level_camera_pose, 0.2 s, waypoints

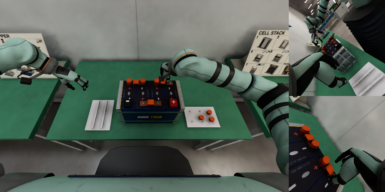R 97 437 383, 0 100 0, -24 0 97, 26, tips 8 13 104, 14 65 105, 5 37 56. L -293 423 313, 0 100 0, -100 0 -1, 38, tips 13 -14 104, 18 -65 105, 3 -65 105. Base. Head 0 54. Camera 704, 0 84 54, 100 0 0
R524609346500600500476500597026t500500500i500500500m500500500 L427606328500600500400500499038t500500500i500500500m500500500 B500500500 E500500

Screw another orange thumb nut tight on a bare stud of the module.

R547609336500600500456500590027t504499501i499500500m500500505 L427606328500600500400500499037
